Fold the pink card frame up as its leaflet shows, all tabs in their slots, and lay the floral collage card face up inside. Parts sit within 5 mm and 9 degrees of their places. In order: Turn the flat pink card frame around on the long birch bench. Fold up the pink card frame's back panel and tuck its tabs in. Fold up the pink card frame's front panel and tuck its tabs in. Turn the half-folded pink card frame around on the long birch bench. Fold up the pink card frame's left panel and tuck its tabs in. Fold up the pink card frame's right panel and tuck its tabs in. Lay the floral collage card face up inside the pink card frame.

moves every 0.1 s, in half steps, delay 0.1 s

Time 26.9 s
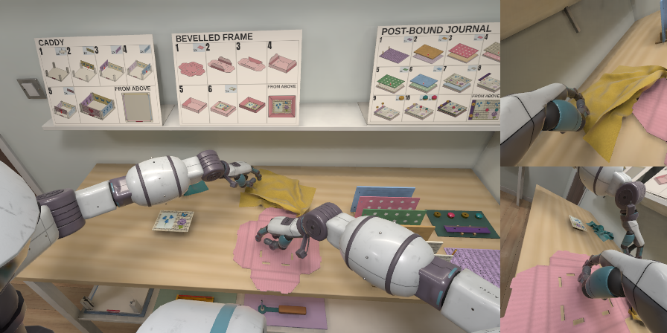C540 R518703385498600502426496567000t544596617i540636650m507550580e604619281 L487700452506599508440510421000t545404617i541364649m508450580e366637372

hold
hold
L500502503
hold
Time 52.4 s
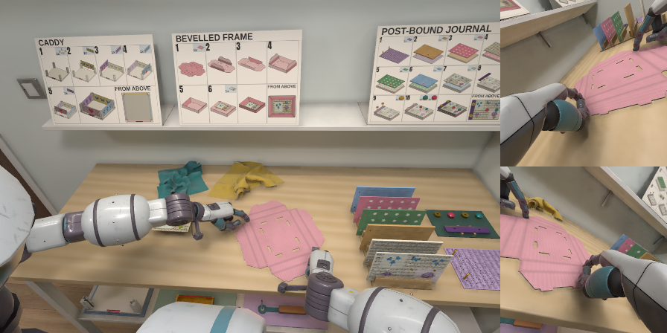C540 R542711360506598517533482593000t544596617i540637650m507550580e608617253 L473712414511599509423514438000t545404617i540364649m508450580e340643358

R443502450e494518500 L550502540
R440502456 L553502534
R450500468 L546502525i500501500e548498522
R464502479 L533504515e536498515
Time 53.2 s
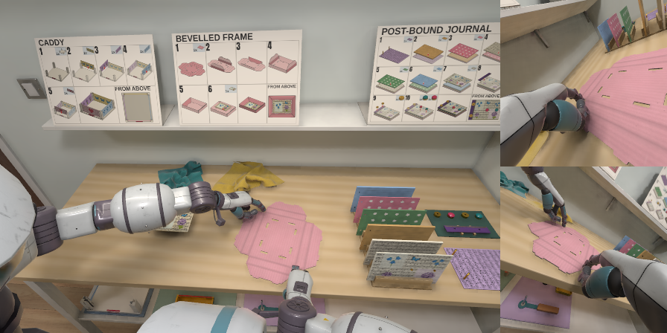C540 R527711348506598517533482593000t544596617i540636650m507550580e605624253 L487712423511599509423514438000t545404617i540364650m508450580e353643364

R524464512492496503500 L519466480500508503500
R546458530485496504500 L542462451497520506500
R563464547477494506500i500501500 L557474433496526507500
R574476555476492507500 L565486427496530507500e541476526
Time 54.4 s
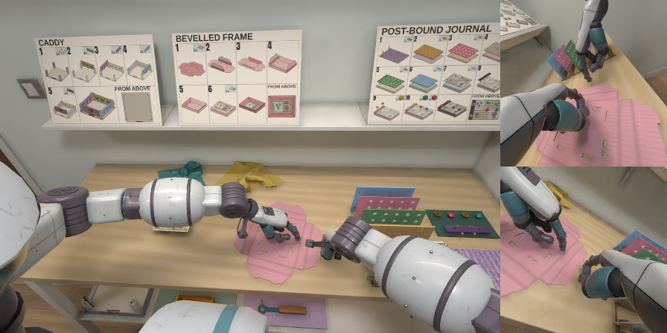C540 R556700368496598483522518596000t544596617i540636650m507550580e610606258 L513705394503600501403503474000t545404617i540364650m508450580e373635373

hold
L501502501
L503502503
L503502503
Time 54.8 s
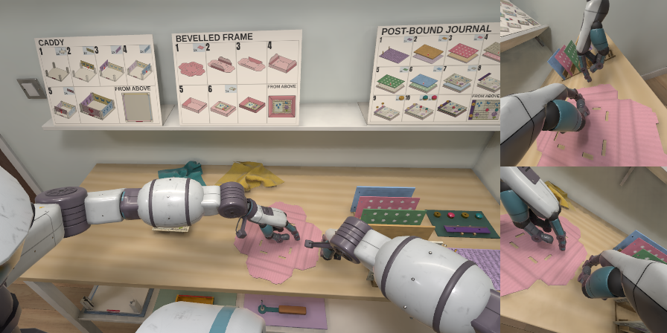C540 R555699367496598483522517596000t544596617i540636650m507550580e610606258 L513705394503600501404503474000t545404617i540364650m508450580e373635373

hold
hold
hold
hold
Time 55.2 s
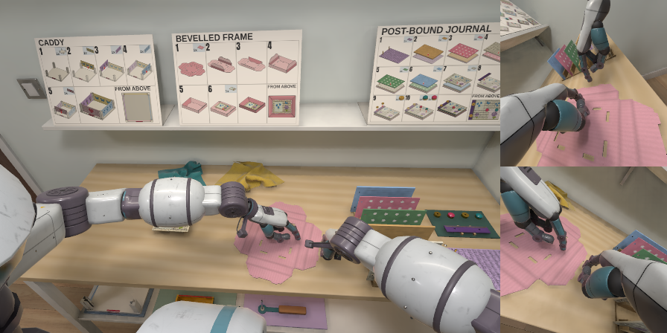C540 R555699367496598483522517596000t544596617i540636650m507550580e610606258 L513705394503600501404503474000t545404617i540364650m508450580e373635373

R501514499 L500516497
R501526496 L498534493
R499528496 L494546492
R493518502 L490544496
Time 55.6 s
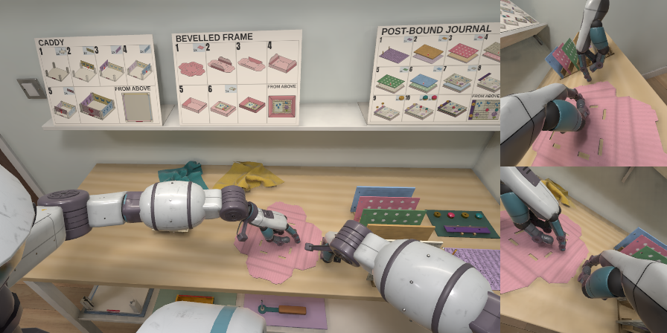C540 R555703367496598483522518596000t544596617i540636650m507550580e610607258 L513709393504600501404504474000t545404617i540363649m508450580e373638372

R486510506 L490544496e498512493
R482506507 L494544497
R482502510 L501538499i500506502
R482502510i502500499 Li500507503
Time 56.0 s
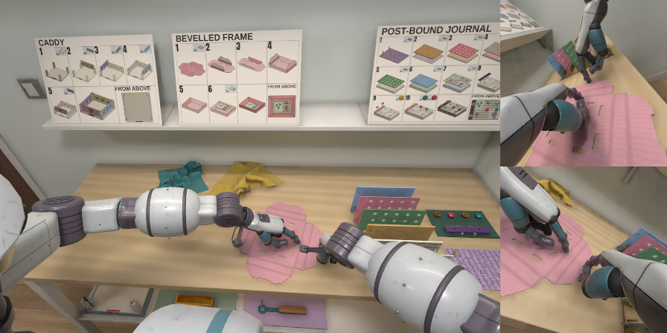C540 R552704367497599483523517596000t544596617i537636650m507550580e609610260 L512711392510599502404510474000t545404617i540358647m508450580e370640370

R486502509 L504532499i501507503
Ri504501499
L501532499499502518500i502507503
R494502506i506501500 Li502508503
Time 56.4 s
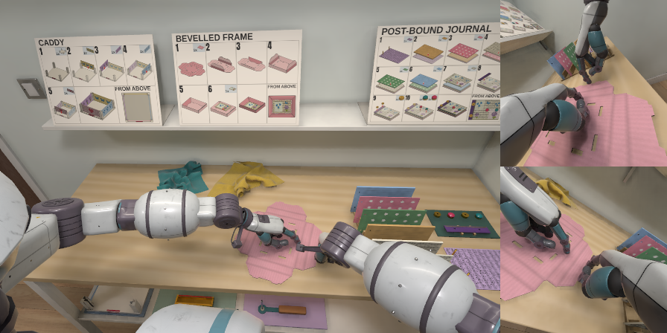C540 R551704368497599483525517595000t544596617i534636649m507550580e609612261 L512711392512599502404512473000t545404617i539359647m508450580e369641369

R494502506i507501500 Li502509504
Ri509501500
R492498506i509502499 L504530499i503509504
R489494509i510502499 Li503511504
R487486510i511502499 Li503512505
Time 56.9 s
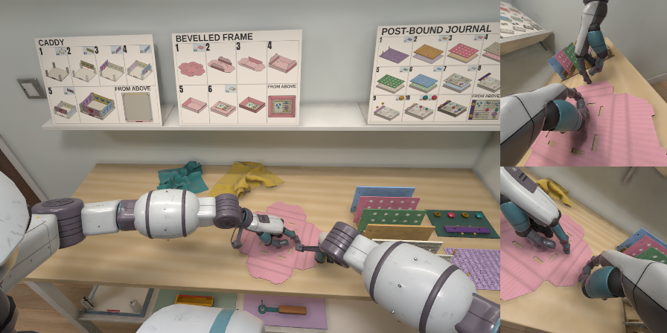C540 R551704368497599483525517595000t544596617i534636650m507550580e609612261 L512711392512599502404512474000t545404617i539360648m508450580e369641369

R486480509i512502499 Li503512505
R486476509i513503499 Li502512505
R490476507i514503498 L501534496
R511484500i515503498 Li502512504
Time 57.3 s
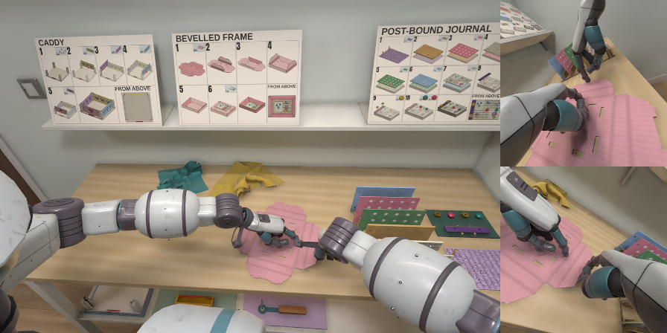C540 R550700368497599483526517595000t544596617i535635650m507550580e609611261 L513711393512599502404512474000t545404617i540362649m508450580e369641369

R531498494i515503497
R530522492i514502498
R517538497i506501499 L503534497i502513504
R500534503i494499501
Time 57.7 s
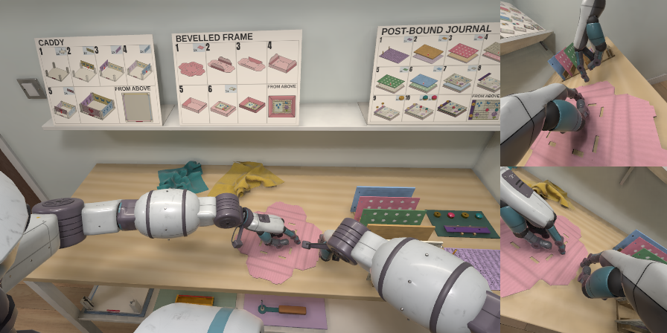C540 R554701367496598483523517596000t544596617i551638648m507550580e610607259 L513711393512599502404512473000t545404617i540362649m508450580e370641369

R487516510 Li502514504
R476504513i492498501 Li502513504
R475502512i494499501
R482494510i495499501e499506516
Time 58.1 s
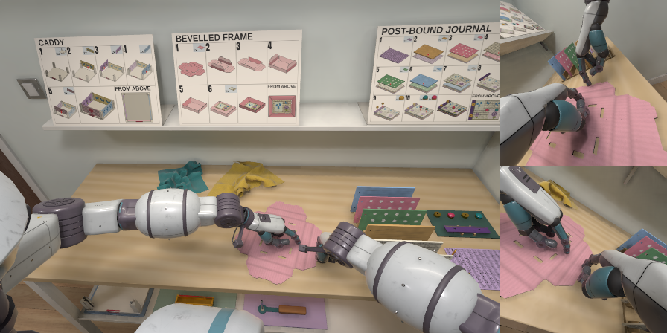C540 R550704368496599484523517596000t544596617i542636649m507550580e609612261 L513711393512599502404512473000t545404617i540363649m508450580e370641369

R490482507
R496472507i499500500 L501536496
R494470506i501500500 Li502513505
R492474506 L501536496
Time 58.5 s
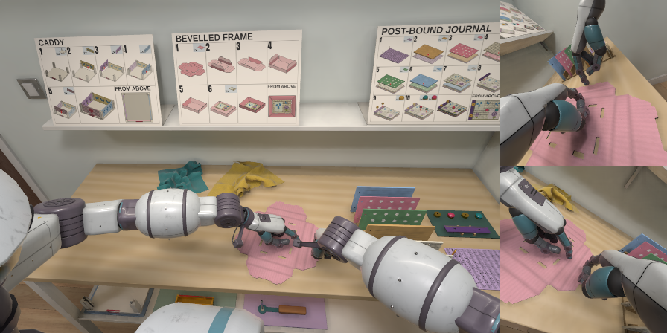C540 R548698369496599484522517596000t544596617i539636650m507550580e609610262 L513711393512599502404512473000t545404617i541364649m508450580e370642370

R487478507i501500500 L501536496
R483478512
R485480510
R510482501 L499536499i501511503
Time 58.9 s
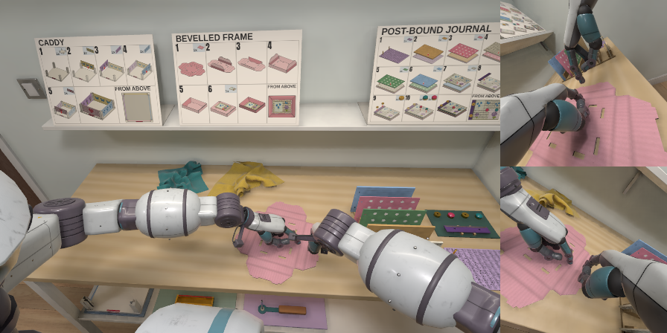C540 R544693370496599483522517596000t544596617i540636650m507550580e609611264 L513711393512599502404512473000t545404617i541365650m508450580e370642370

R539490491 L500532503
R554514485503500500500 L510510504
R549542484506500500500 L520486503
R534564488508500500500 L524474495
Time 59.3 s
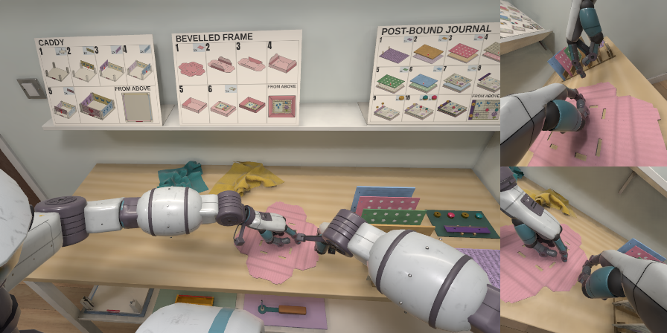C540 R551694368497599485522516596000t544596617i540636650m507550580e610606260 L514710394510599501404510474000t545404617i541368651m508450580e371641370

R517566494510500498500 L520470486i500505502
R503544494 L510478487i499495499
R499518496 Li499490497
Li499490496
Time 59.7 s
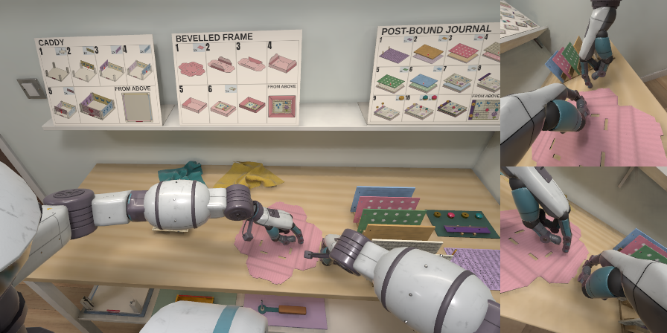C540 R555704367497599489522511597000t544596617i540636650m507550580e610606257 L517705392504600501403504474000t545404617i541370652m508450580e377637373

hold
hold
hold
L499502499
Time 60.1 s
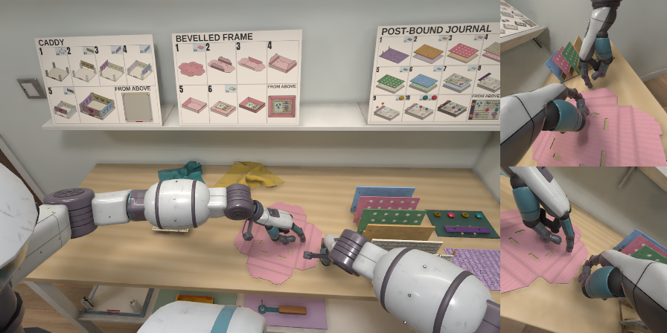C540 R555704367497599489522511597000t544596617i540636650m507550580e610607257 L517705392503600501403503474000t545404617i540364649m508450580e377637373

R500504500 L497502497
R500504500
hold
L501502499
hold
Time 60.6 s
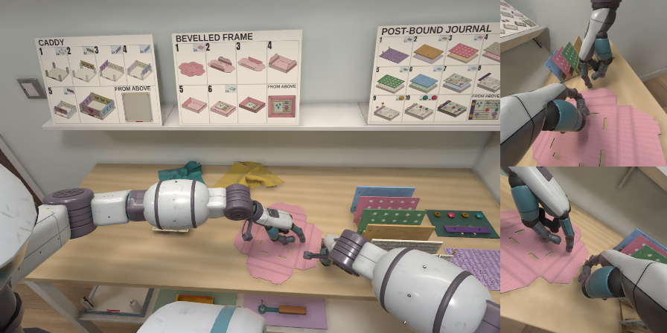C540 R555704367497599489522511597000t544596617i540636650m507550580e610607257 L517705392503600501403503474000t545404617i540364649m508450580e376637373

R501502499497500500500 L494506500e497494500
R503500500489502503500 L483514506
R501502501486502503500 L478520509
R497510503 L477530506
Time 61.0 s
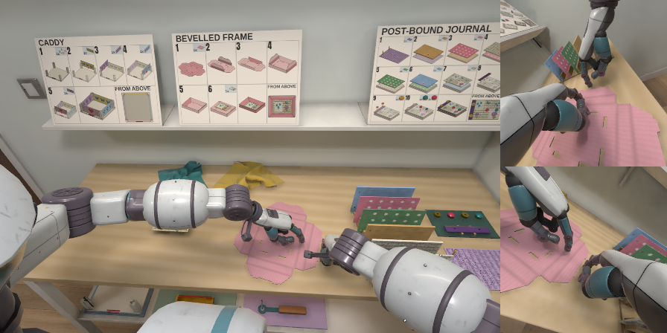C540 R555704367496599485523516596000t544596617i540636650m507550580e610608258 L515706392503600501403504474000t545404617i540364649m508450580e374636373

R493514502 L483532503
R486516503 L489538500
R479516505i502501500 L491540497
R476514507i503500500 L494542497i500502501
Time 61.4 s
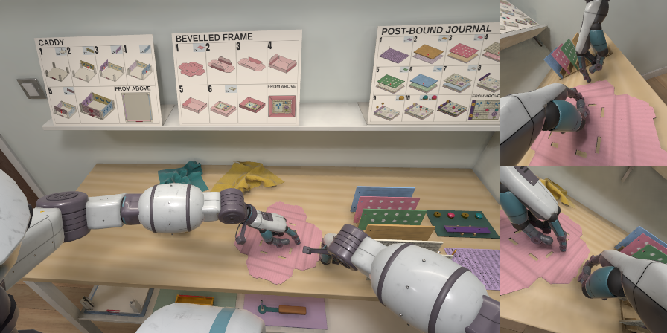C540 R554704367496599485524516596000t544596617i538636650m507550580e610609259 L512710393505600502403505474000t545404617i540361648m508450580e372638371

R480514509 L499540499i500503502
R478514509i505499500 L504536499i500507504
R479514507i508499500 Li500509504
Ri511499500 Li501507504
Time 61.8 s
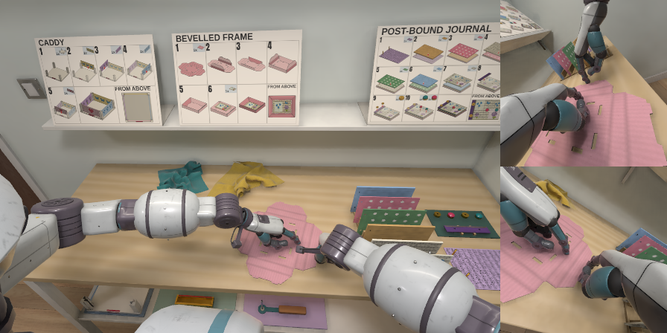C540 R551705368497599486526515595000t544596617i533636649m507550580e609612261 L512711392511599502404511474000t545404617i539358647m508450580e369641369

Ri513499500 Li502509504
R489512506i514499500 L503532500i502509504
Ri515499500
R490508504i516499500 Li502510504
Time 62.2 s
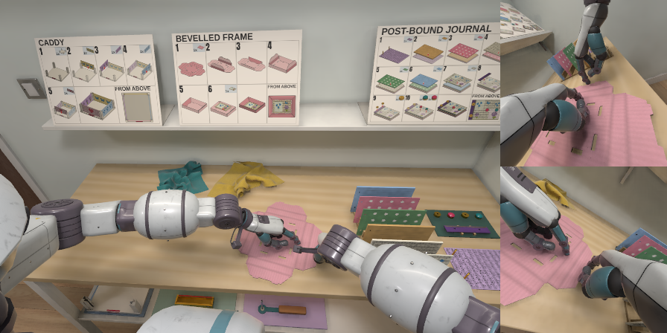C540 R550705368497599486527514595000t544596617i532636649m507550580e608613261 L512711392512599502404512474000t545404617i539360648m508450580e369642369

R490498504i517499500 Li502511504
R490490504i517499500 L504532499i502511504
R489480506496488504500i517498500 Li502512504
R486476506i515499500 Li502512504
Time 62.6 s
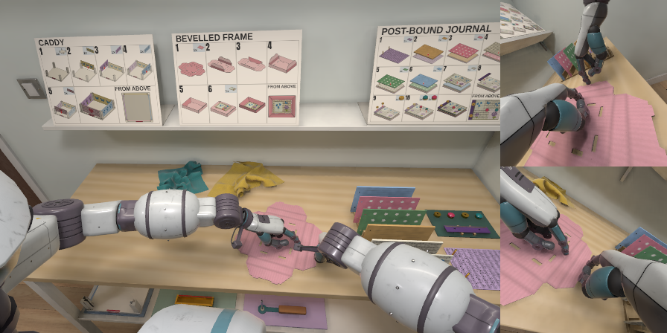C540 R551703368497599484528516594000t544596617i536636650m507550580e609612261 L513711392512599502404512474000t545404617i540362649m508450580e369642369

R483474506i515499500
R483482506i516498500
R485492507i516498499
Ri517499498 Li501512504
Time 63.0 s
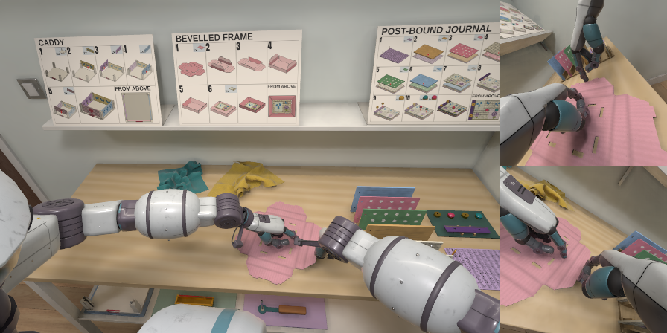C540 R551698368497599484528516595000t544596617i538636650m507550580e609610261 L513711392512599502404512474000t545404617i540363649m508450580e370642369

R485504504
Ri516499499
Ri516499499
hold
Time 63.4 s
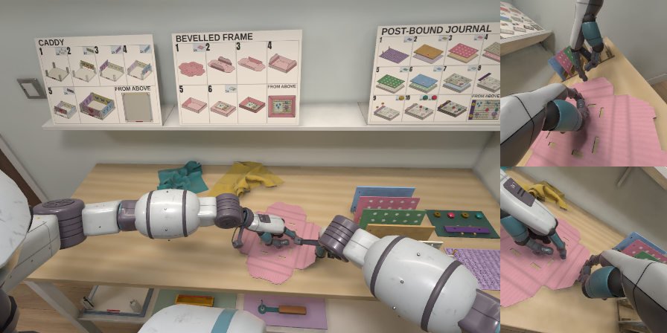C540 R551698368497599484528516595000t544596617i539636650m507550580e609610261 L513711392512599502404512474000t545404617i540363649m508450580e370642369

R480500506 L500536497i502512505
R472488509
R465480513i516499499 L503536497i501513504
R459480513 Li502511504
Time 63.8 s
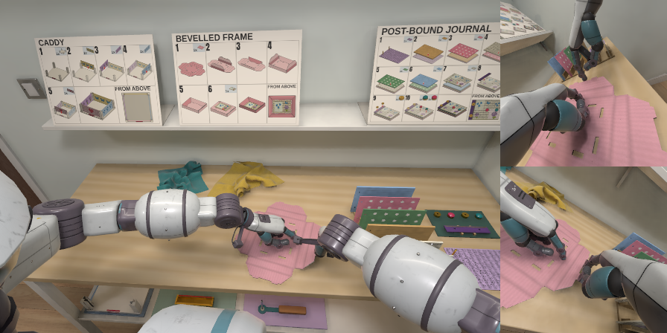C540 R549695369497599485529515595000t544596617i540636650m507550580e609610262 L513711392512599502404512474000t545404617i540364650m508450580e370642369

R478486509 L501538499i502510503
R518486498i506499499 L499538501i502510503
R545500488499494501500i502500499 L506522503
R551526482504496501500i499501499 L517496505i499511504
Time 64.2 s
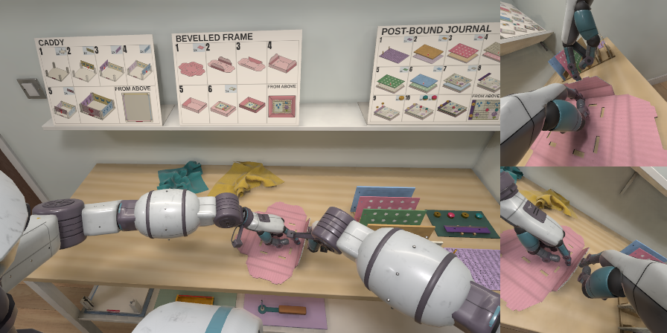C540 R546692370497599483525517595000t544596617i554635649m507550580e609610262 L513711393513599502404513474000t545404617i542364650m508450580e370642369

R539554485508498500500i497501500 L525478500e547462529
R525568491510498498500i495500501e501496487 L524470490i498507502
R508558494507498498500i491500501 L514474486i499500500
R501530496i490500501 L503484491i499493498
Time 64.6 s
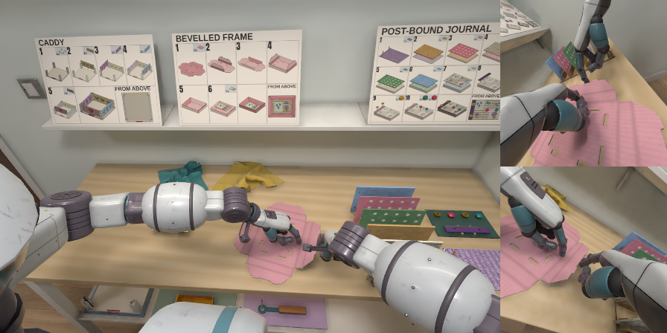C540 R555703367497599488523512597000t544596617i550636649m507550580e611606257 L517706392505600501404505474000t545404617i541375653m508450580e376637373

Ri492500501 Li500490497
Li500492497
Ri498500500 L501504499i500495498
hold
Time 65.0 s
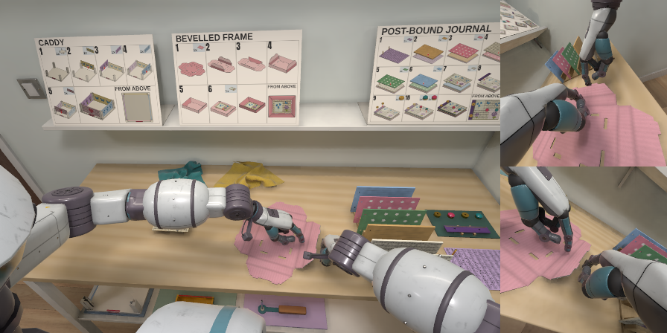C540 R555704366498599489523511597000t544596617i541636650m507550580e610606257 L517704391503600501403504474000t545404617i540365650m508450580e376636374

R497504500 L501506499
R486504503 L503512497
R475504506 L504520496
R473500508 L508526494
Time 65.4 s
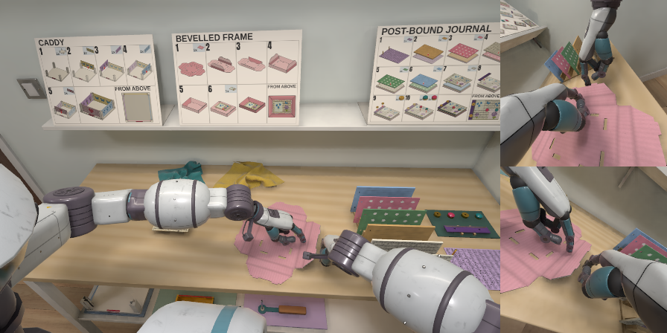C540 R553705367498599489523511597000t544596617i540636650m507550580e610608258 L517706391503600501403503474000t545404617i540364650m508450580e377637373

R479494507 L510530496
R478488509 L507534493
R475486509 L504536493
R472486512501498501500i504502499 L501536496i501498499
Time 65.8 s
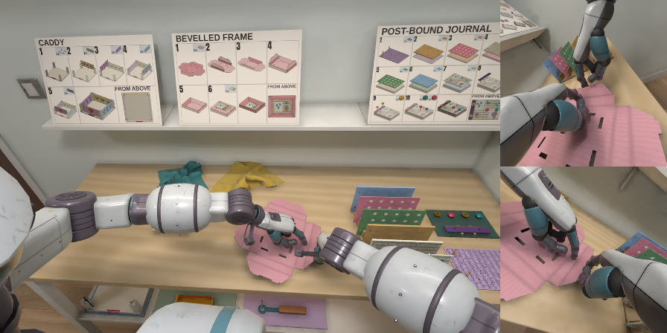C540 R550703368498599489524511596000t544596617i536635650m507550580e609610260 L519708390506600501404506474000t545404617i539365650m508450580e378639372

R475486512i505502499 L500532497i502500499
R476486510i505502499 L497532497
R482486510i505502499
R490488507i505502499 Li502502501
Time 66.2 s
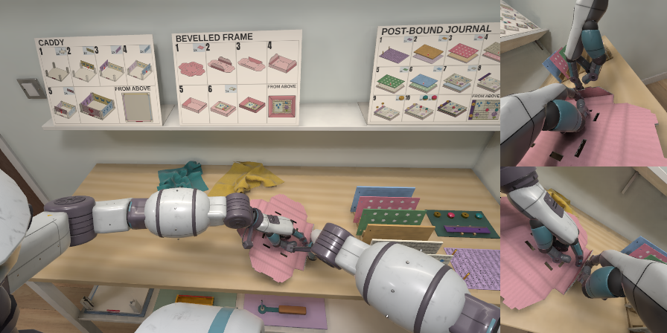C540 R544700369497599489524511596000t544596617i538635650m507550580e608613263 L519711390509600502404509474000t545404617i539361648m508450580e376642370

L503522497i502500501
R507498501i506503499 L506516500i503500501
R517504497 L510506501i502503502
R525510494 L509492503i502504502
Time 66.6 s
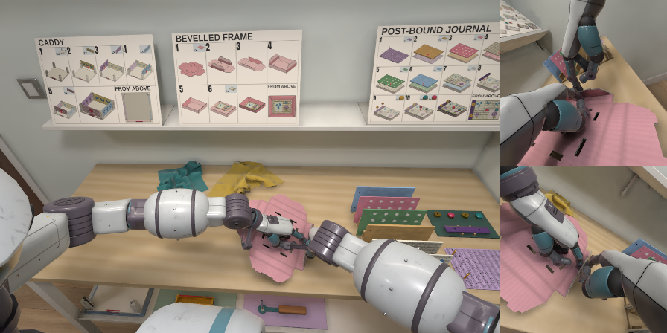C540 R544699370497599489525511596000t544596617i540635650m507550580e608613262 L519711390509600502404509474000t545404617i540361648m508450580e376642370

R530516492 L501480504
R527518492 L479470510e492464517
R518516493 L452468515
R507510496i497499501 L425480522
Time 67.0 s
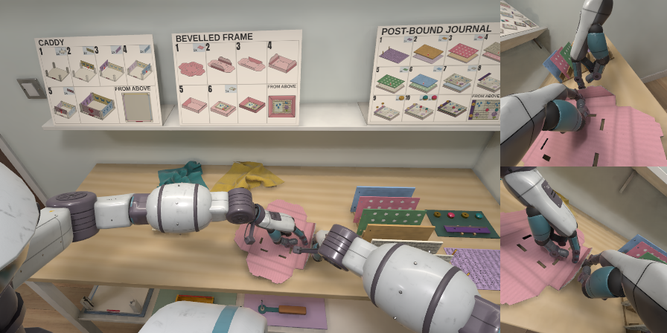C540 R550702368497599490523511597000t544596617i544638649m507550580e610609259 L517705392504600502403505474000t545404617i542365650m508450580e374636373

Ri496498501 L414498525i499499499
L420510528
L437516522
L465514513i499499500
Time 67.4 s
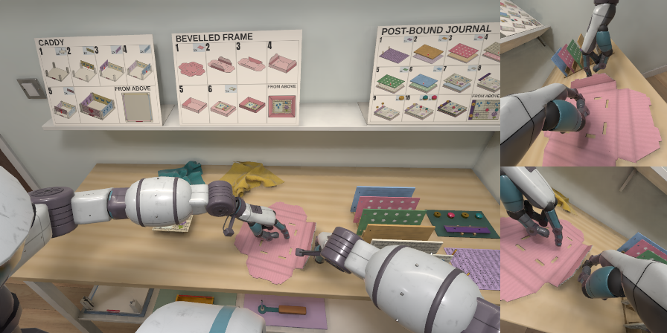C540 R550703368497599490523511597000t544596617i540636650m507550580e610609259 L500705397504600502403504474000t545404617i541365650m508450580e360634371

L487506504
Le501492504
L500502500
hold
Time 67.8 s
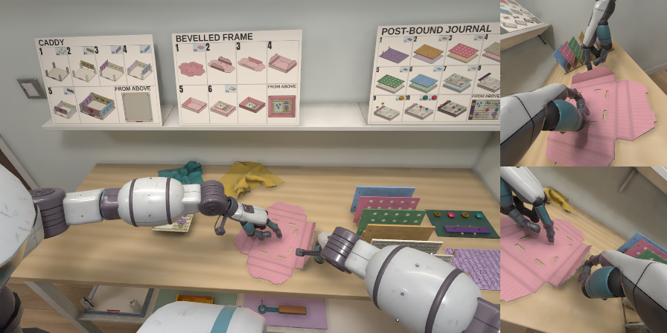C540 R550703368497599490523511597000t544596617i540636650m507550580e610609259 L497706398503600501403504474000t545404617i540364650m508450580e359633371

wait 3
R500500500 L500500500
hold
hold
L497518500
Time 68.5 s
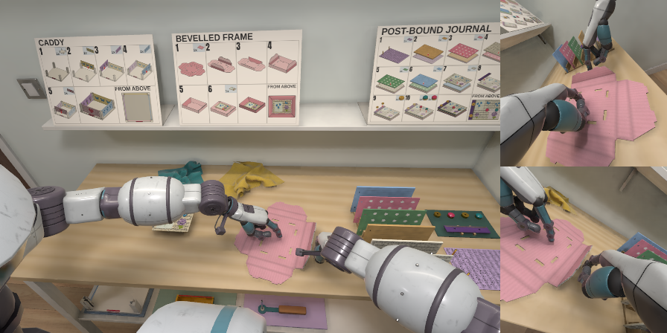C540 R550703368497599490523511597000t544596617i540636650m507550580e610609259 L497706398503600501403503474000t545404617i540364650m508450580e359633372

R497500500 L494536500
R489498503 L491544497
R480494509 L490540499
R472490512 L493538499
